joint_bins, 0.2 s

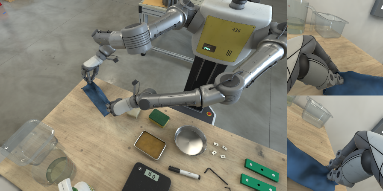R joints 97 27 130 111 -30 -82 -115, 522 -606 56, 37 -14 -92, 86 -33 39, 0, tips 17 42 135, 26 53 135, 6 54 135, -11 52 132. L joints 86 -4 -86 47 -127 13 -81, 612 -415 52, -13 -78 -62, -96 26 -12, 0, tips 17 -42 136, 18 -56 136, 7 -48 68, -11 -46 60. Torso joints 736. Camera 948 -49 759, -54 -26 -80, -44 90 1

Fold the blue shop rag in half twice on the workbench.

116 127 134 141 151 104 119 0 128 128 128 128 128 128 128 128 128 128 128 128 110 133 150 148 86 143 136 0 128 128 128 128 128 128 128 128 128 128 128 128 127
